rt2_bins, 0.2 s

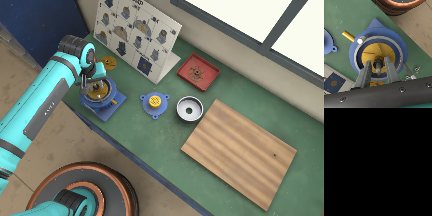R 541 -30 145, 0 0 -100, -52 85 0, 30. Camera 226 -367 922, 36 8 -93, 27 -96 2

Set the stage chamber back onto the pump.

0 128 127 147 128 128 128 186
